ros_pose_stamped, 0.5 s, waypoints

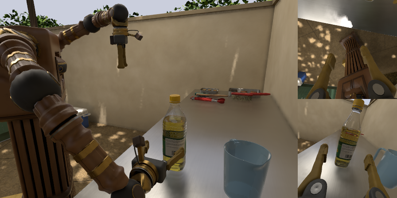R 459 -502 1031, 69 72 0, 72 -69 0, 100. L 417 -149 1272, 0 1 -100, -34 -94 0, 71. Camera 259 -971 1329, 31 92 -26, 94 -33 -3
right_pose: {position: {x: 0.4585, y: -0.5022, z: 1.0309}, orientation: {x: -0.650, y: -0.278, z: -0.651, w: 0.277}}
right_gripper: {position: 0.1000}
left_pose: {position: {x: 0.4175, y: -0.1486, z: 1.2723}, orientation: {x: -0.985, y: 0.175, z: 0.002, w: 0.003}}
left_gripper: {position: 0.0709}

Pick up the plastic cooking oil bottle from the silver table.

right_pose: {position: {x: 0.5499, y: -0.4090, z: 1.0304}, orientation: {x: -0.650, y: -0.278, z: -0.651, w: 0.277}}
left_pose: {position: {x: 0.4176, y: -0.1486, z: 1.2723}, orientation: {x: -0.985, y: 0.175, z: 0.002, w: 0.003}}
